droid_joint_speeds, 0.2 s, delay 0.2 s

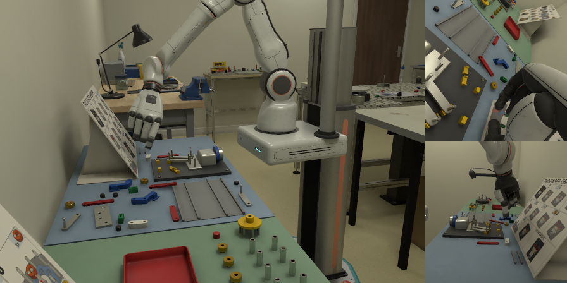R joints 13 16 120 39 55 -151, 564 21 901, 24 -6 -97, 18 98 -2, 10, tips 24 45 155, 25 89 157, 9 62 105, -14 57 93, -30 55 84. Torso joints 505. Base. Camera 717 1244 1264, -29 -92 -28, -95 31 -2

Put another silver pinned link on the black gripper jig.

[-0.45, 0.24, -0.29, 0.33, -0.26, -0.03, 0.93, 0.000, 0.000, 0.000, 0.000, 0.000, 0.000, 0.000, 0.000, 0.000, 0.000, 0.000, 0.000, 0.000, 0.000, 0.000, 0.000, 0.000, 0.000, 0.00]
